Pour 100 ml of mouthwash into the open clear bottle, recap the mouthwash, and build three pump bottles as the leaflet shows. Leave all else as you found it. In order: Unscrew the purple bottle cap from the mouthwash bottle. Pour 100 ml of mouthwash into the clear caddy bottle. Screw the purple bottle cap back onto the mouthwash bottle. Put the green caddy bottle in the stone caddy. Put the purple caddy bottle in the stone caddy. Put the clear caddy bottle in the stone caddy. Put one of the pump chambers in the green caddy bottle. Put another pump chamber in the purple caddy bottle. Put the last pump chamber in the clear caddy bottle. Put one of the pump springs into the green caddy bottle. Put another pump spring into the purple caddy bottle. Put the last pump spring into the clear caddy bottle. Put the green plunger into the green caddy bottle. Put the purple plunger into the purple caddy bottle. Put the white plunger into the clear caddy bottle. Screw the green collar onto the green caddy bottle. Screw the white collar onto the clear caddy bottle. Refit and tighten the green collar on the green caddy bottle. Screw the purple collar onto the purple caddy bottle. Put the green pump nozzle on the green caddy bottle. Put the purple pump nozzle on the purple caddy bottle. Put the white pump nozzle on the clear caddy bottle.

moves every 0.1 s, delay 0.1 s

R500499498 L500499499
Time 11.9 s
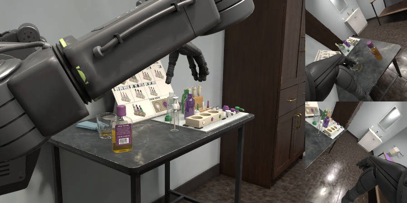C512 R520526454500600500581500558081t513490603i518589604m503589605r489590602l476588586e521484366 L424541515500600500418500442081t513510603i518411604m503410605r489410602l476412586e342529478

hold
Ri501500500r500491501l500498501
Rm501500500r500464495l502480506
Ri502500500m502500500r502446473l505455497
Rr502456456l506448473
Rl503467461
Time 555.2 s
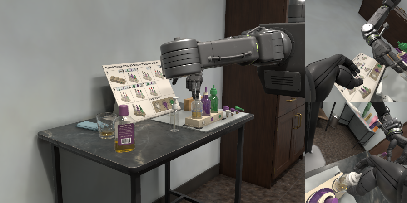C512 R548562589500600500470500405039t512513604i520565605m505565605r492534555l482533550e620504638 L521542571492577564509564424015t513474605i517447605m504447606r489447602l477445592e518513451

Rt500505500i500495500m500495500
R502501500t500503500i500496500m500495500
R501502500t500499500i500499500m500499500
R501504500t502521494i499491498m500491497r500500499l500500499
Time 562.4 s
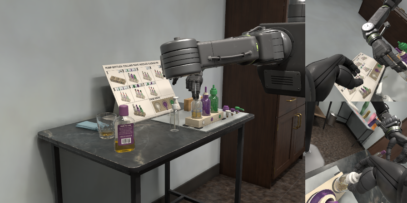C512 R548562589500600501466501406030t512517605i520558605m505559606r492534556l482533550e620505639 L521542571492577564509564424015t513474605i517447605m504447606r489447602l477445592e518513451

R501505500500502500500t505540482i498482494m499482492r500500497l500500498
R501505500500511500500t508550469i497474489m499475487
R501504500500522500500t507547470l501500498e508489503
R501504500500537500500t507546472i496474489m500475488r500500498l501500498e512474503
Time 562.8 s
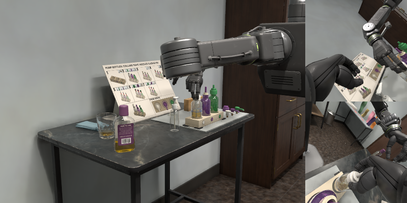C512 R548563589500600501457501410024t513521604i519558605m503558604r492533553l482533548e622504639 L521542571492577564509564424015t513474605i517447605m504447606r489447602l477445592e518513451

R501504501500548500500t505542477i498476491m501478490r500500498
R501504501500553501500t503536483i498480493m501481492r500500498l500500498e505452494
R502504500499553501500t502529489i497485496m502485495r500500498l500500498e503472496
R502504499499553501500t501521493i498489497m505491497r500500498e501499500
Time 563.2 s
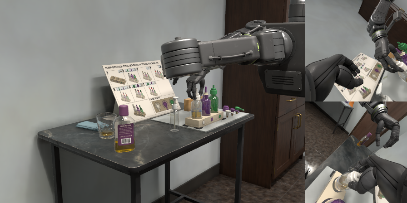C512 R548563589501600502416502445024t513521604i520557605m502557605r492533551l482533546e624491639 L521542570492577564509564424015t513474605i517447605m504447606r489447602l477445592e518513452

R501504500499557501500t500512497i498493499m503494499r500500498l500500498e498517503
R500504501499563502500t501508498i499495499m501495499r500501498e486522498
R500503502500568503500t503506499i499496499m500495499l500501499e473513490
R500503501500570503500t503508499i499495499e459501479
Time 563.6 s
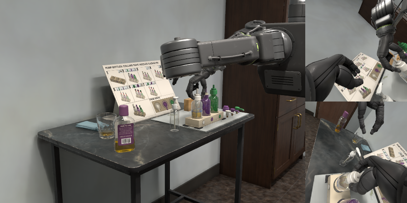C512 R548563589502600500400502507027t510519604i521558605m505559605r492534548l482533544e621495638 L521542571492577564509564424015t513474605i517447605m504447606r489447602l477445592e518513452

R501503500501570502500t504517496i498491498m500491497r500501500l500501500e448480465
R501503500501566501500t505531488i497484495m500485494e445463453
R502502501502549501500t508544477i497476491m499477490r499501500l500501500e458466459
Rr499501499
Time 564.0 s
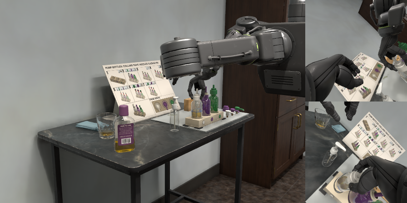C512 R547564589501600499429501570024t510520604i522556605m505558605r492535548l482534544e607487627 L520542571492577564509564424015t513474605i517447605m504447606r489447602l477445592e518512452

Ri495478491m499478490
Rt509537482i491485494m501481492r500501499l500500499
Rt508530488i491489496m503484494r500501499
Rt506522493i495490497m504488496r500501498l500501499
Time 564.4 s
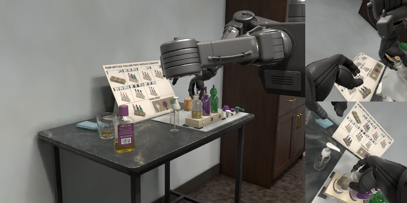C512 R548564589500600500437500577024t512521604i522556605m503559605r491536547l482535543e604484624 L521542571492577564509564424015t513474605i517447605m504447606r489447602l477445592e518512452

Rt503513497i496492498m502492498
Rt501509498i497493498m501494498r500500499
Rt500507499i498495499m501496499
Rt500505499i498496499m501497499r500500501l500499501
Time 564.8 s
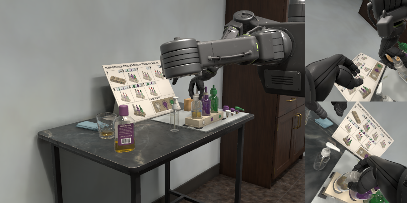C512 R547564589500600500437500577026t514519604i520558605m504558605r491536546l481536542e604484624 L521542571492577564509564424015t513474605i517447605m504447606r489447602l477445592e518512452

Ri499496499
R501498500t500502500i500499500m500499500l501500500e499496497
R501495500t500500499i501500500m500501500r500500499l500501499e500489495
R501494500500494500500t500499500i500501500e503484495
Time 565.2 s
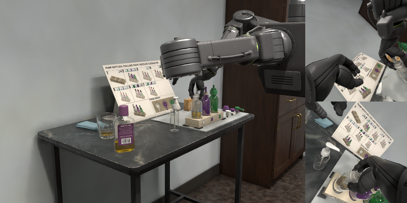C512 R548563589500600500437500577028t514518604i521559606m504559606r491536547l482536542e604483623 L521542571492577564509564424015t513474605i517447605m504447606r489447602l477445592e518512452

R501495500500485500500t500499500i500502500m500502500e509486501
R502497500500468500500t500498500i499502500m500502500e521494515
R502498500500451500500t500495500i500506500m500506500r500500501l501499502
R502499500500439500500t499494500i500507500m500506500r500498505
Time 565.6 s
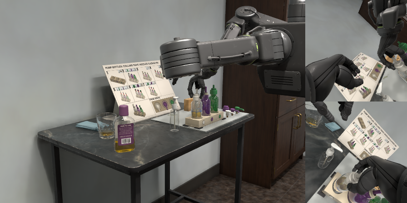C512 R547562589501600500418500557034t514515604i520562606m504562606r491536546l481536542e609480626 L520542570492577564509564424015t513474605i517447605m504447606r489447602l477445592e518512451

R502500500500433500500i500505500r500499504l501499503e539497524
R502500500500433500500m501502500r500498506l500499504e531493515
R503499500499436500500l500499502e521489506
R502498500499444501500r500499504l500498504e509486498
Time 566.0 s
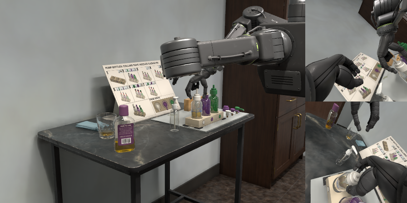C512 R548563589503600501401503487043t513511604i520567606m505567606r492534553l482534546e619478632 L521542571492577564509564424015t513474605i517447605m504447606r489447602l477445592e518513451

R499497500499453502500e507503505
R497496501499460503500l501499502e511531518
R498498500499463502500r500500501l501500501e512554525
R501499501499455500500l501500501
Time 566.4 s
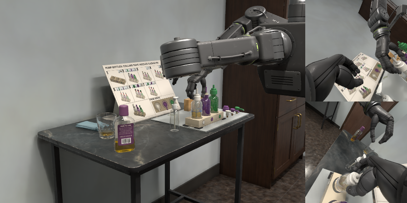C512 R547562589501600502418502442043t513511604i520567606m505567606r492534555l482533549e622484636 L520542570492577564509564424015t513474605i517447605m504447606r489447602l477445592e518513451

R503500501498446500500l500500501
R503499500498453500500
R502499498497470501500
hold
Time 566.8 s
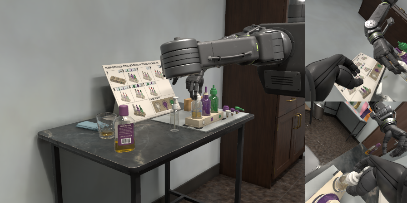C512 R548562589500600501455501410044t513511604i520567606m505567606r492534556l482533550e622501639 L520542571492577564509564424015t513474605i517447605m504447606r489447602l477445592e518513451

R502499499
hold
hold
hold
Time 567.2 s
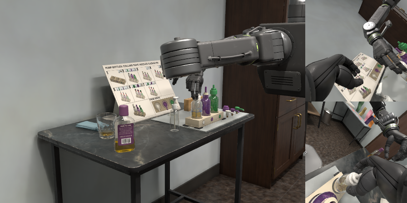C512 R548562589500600500459500409044t513511604i520567606m505567606r492534556l482533550e621502639 L521542571492577564509564424015t513474605i517447605m504447606r489447602l477445592e518513451

hold
hold
hold
hold
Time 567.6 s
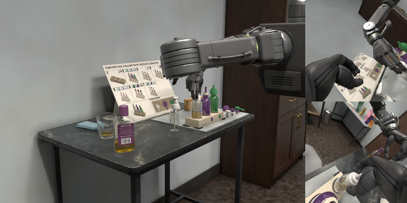C512 R548562589500600500459500409044t513511604i520567606m505567606r492534556l482533550e621502639 L521542571492577564509564424015t513474605i517447605m504447606r489447602l477445592e518513451

hold
hold
hold
hold
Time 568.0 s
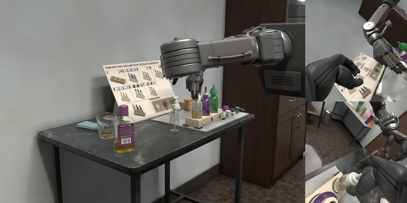C512 R548562589500600500459500409044t513511604i520567606m505567606r492534556l482533550e621502639 L521542571492577564509564424015t513474605i517447605m504447606r489447602l477445592e518513451

hold
hold
R501500500t500506501i500495500m500494500
Rt500511501
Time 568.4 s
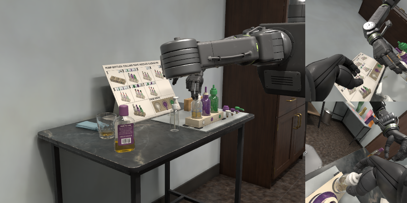C512 R548562589500600500459500409042t513512604i520566606m505566606r492534556l482533550e621502639 L521542571492577564509564424015t513474605i517447605m504447606r489447602l477445592e518513451

Rt500507500i500494500m500494500
Rt500505500i500494500m500495500
Rt500510497i499494499m500495498
Rt503532488i498485496m499485494r500500498l500501498
